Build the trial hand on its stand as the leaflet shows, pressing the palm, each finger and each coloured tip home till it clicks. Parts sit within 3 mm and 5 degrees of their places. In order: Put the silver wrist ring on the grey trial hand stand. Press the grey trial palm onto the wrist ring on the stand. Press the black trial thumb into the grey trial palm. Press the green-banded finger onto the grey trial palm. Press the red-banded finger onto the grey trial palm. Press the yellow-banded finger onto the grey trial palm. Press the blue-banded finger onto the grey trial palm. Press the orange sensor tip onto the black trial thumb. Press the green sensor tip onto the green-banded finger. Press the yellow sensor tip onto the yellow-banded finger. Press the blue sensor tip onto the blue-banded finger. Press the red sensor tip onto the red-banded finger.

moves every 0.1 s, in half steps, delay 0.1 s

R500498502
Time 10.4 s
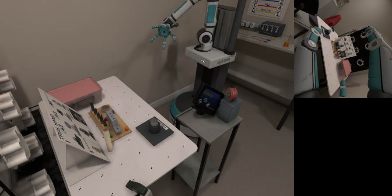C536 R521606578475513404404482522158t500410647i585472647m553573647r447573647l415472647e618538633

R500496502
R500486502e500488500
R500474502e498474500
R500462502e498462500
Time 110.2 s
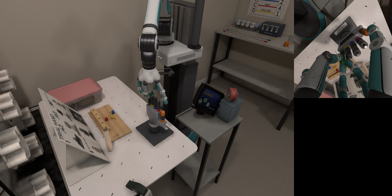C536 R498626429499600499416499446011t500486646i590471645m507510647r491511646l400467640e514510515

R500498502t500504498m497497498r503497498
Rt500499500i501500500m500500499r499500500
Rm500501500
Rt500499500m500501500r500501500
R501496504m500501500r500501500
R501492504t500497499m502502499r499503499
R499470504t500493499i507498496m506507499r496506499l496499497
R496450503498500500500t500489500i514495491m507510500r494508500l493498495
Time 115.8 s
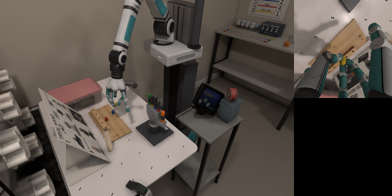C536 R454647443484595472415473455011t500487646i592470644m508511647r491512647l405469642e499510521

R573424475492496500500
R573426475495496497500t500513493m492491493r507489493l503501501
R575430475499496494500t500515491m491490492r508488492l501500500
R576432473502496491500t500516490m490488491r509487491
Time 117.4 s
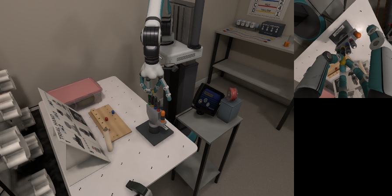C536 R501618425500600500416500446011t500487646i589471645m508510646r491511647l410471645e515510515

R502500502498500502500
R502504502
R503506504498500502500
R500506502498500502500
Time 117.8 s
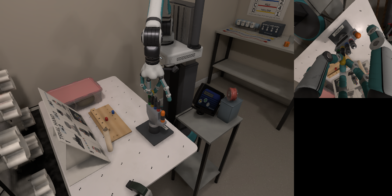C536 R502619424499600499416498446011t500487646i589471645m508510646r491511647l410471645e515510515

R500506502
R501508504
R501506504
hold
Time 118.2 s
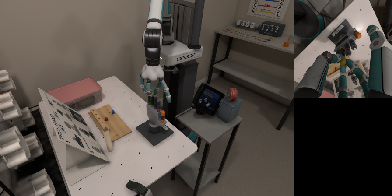C536 R501621424498600498416497446011t500487646i589471645m508510646r491511647l410471645e516510515

Rt500515491m491489492r510486490
hold
hold
R500508502
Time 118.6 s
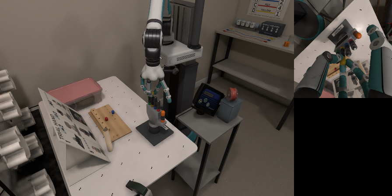C536 R501621424498600498416497446011t500487646i589471645m508510646r491511646l410471645e516510515

R500514502
R501518504
R501520504
hold
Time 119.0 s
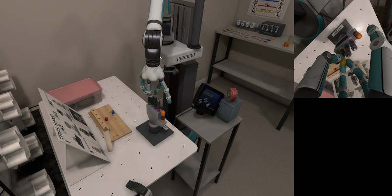C536 R502622424498600498416497446011t500487646i589471645m508510646r491511646l410471645e515511514

hold
R501504504
R501498504
R501498504
hold
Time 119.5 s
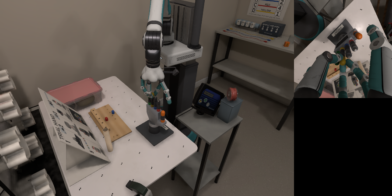C536 R502622424498600499416497446011t500487646i589471645m507510646r491511646l410471645e516511514

hold
Rt500508496m495494497r505493496
R500500502t500499500m499500500r500499500
Rm500501500r500501500
R500498502m500501499r500501499
Rt500500499m501501499r500501499
R501492504t500499500r499501500
R501470504t500495500i502500499m503504500r497504500l498499499
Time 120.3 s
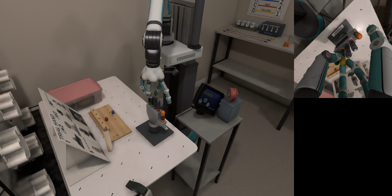C536 R502622424498600499416497446016t500484646i589471645m509512646r490513647l410471645e516511515

R497448505498498500500t500490500i511496494m505507500r495507500l488496493
R479440516492492502500t500489500i516495491m507510500r494509500l487496492
R457446529482488504500t500491500m506509500l487496492
R442470538475484507500i512496491r497505500l488496491
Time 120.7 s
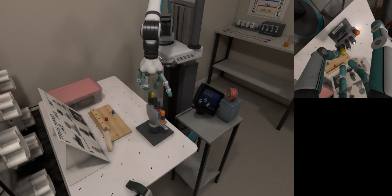C536 R497611427497600492419493442036t500473646i603466637m515520646r484521646l399467638e515505524

R437494541472482512500i509497493m502503501l490496492
R437510543473482516500i507498494l492497493
R435520544475480517500
R427532545483476518500i502499498
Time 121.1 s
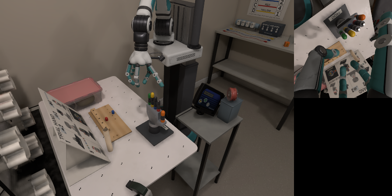C536 R483612435490595471429473435041t500471646i612464630m517523647r483523646l389464630e514500537

R420542549492472520500
R418550549502468520500
R420556549508468519500
R423562544510468518500
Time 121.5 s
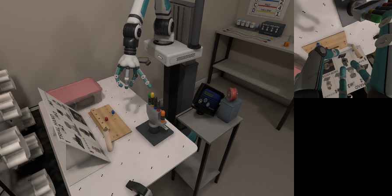C536 R465623445484593467450464421042t500471646i612463629m517523647r483523646l388463630e509500537

R427566543510468518500
R431574542511468516500
R436578539515468511500
R447576531519472504500
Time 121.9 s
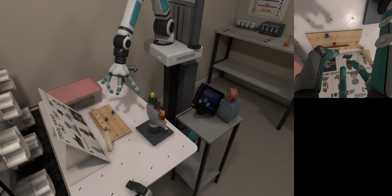C536 R450639453482594471475467409042t500471646i613463629m517523647r483523646l388463630e500505529

R456570525526476497500
R465566519529480490500
R473564516530482486500
R478572513527484484500
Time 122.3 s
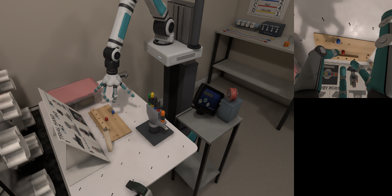C536 R442654458492599489489488401042t500471646i613463629m517523647r483523646l388463630e488516519

R484580509524484485500
R491574506514488489500
R496556503505494495500
R501528504
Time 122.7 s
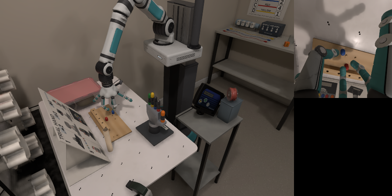C536 R440670459501600500497500400042t500471646i613463629m517523647r483523646l388463630e480528510

hold
hold
hold
R500506502t500501500m499498500r501499500
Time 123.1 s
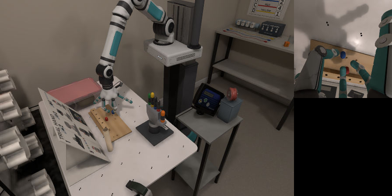C536 R440671459500600500497500400042t500471646i613463629m517523647r483523646l388463630e479529510

R502514502500500502500t500504500m497495500r503496500
R502520502
R500522502t500504500m497495499r503496500
R501520504t500504500m496495499r503496500
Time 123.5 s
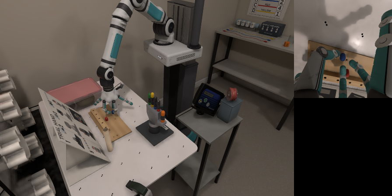C536 R440675459500600500498500400033t500475646i613463629m514519647r485520646l388463630e479531508

R501514504t500504500m497496500r503496500
Rt500504500m497497500r503496500
Rt500504500m497496500r503496500
Rt500504500m497496500r503496500
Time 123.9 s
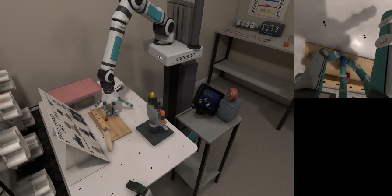C536 R440678459500600500498500400022t500480646i613463629m511515647r489516647l388463630e478533507

R500498502t500504500m497496500r503496500
Rt500504500m497496500r503496500
Rt500504500m497496500r503496500
Rt500499500m499499500
